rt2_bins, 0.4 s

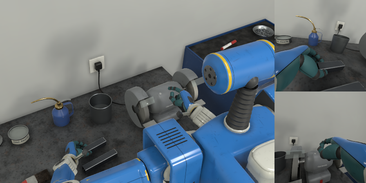R 419 6 1108, 64 35 -69, 74 -53 41, 0, tips 33 78 94, 29 110 122, 5 41 64. L 480 378 917, 22 -75 -63, -96 -27 -1, 24, tips 15 -26 124, 22 -64 125, 4 -65 125. Base. Camera -447 607 2102, 66 -34 -67, -43 -90 2

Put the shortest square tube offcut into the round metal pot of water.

0 128 128 128 128 128 128 255 128 128 128 128 128 128 128 128 128 139 119 186 164 114 99 231 128 128 128 128 128 128 128 128 128 128 128 128
